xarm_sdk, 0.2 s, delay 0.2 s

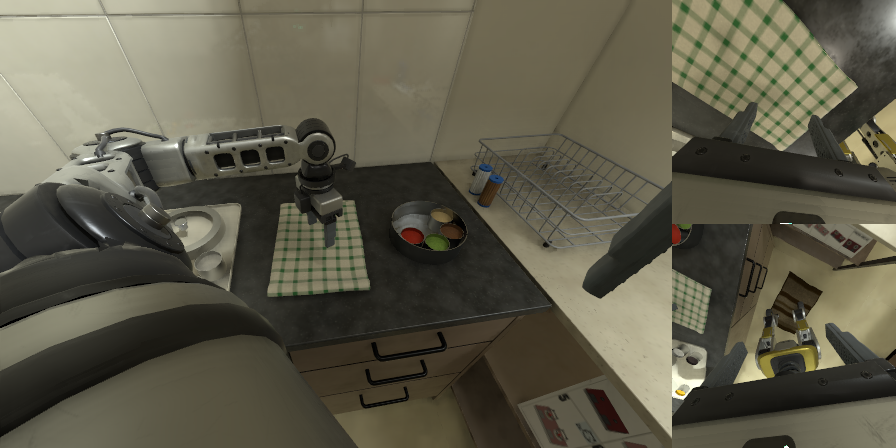R 276 -49 1238, 0 0 -100, 0 -100 0, 110. L 357 376 964, 1 0 -100, -23 -97 0, 72. Base. Head 46 43. Camera 98 60 1363, 51 52 -68, 72 -70 0
right.set_servo_cartesian([276.1, -48.7, 1238.1, -180.0, 0.1, 0.0])
right.set_gripper_position(850)
left.set_servo_cartesian([356.7, 375.9, 963.5, -179.8, -0.4, -13.4])
left.set_gripper_position(556)
base.move(0.0, 0.0, 0.0)
head.move(45.8, 43.1)

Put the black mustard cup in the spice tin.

right.set_servo_cartesian([276.0, -48.8, 1238.1, -180.0, 0.0, 0.0])
left.set_servo_cartesian([277.5, 415.0, 965.8, -180.1, -0.3, -10.6])
